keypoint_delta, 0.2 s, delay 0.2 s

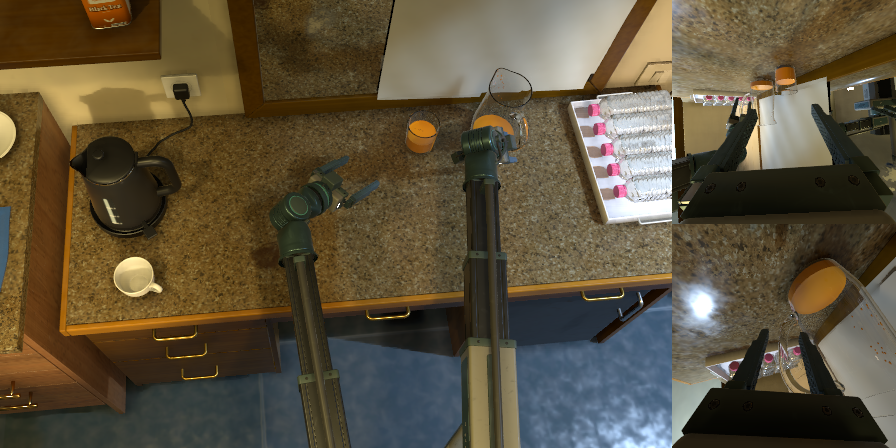R 452 1485 895, 49 77 41, -20 -36 91, 44. L 87 1412 783, 61 46 64, -73 0 69, 80. Camera 1586, 2 91 42, 100 -3 0

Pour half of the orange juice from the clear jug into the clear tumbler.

R462499434508513467493488532 L500500500
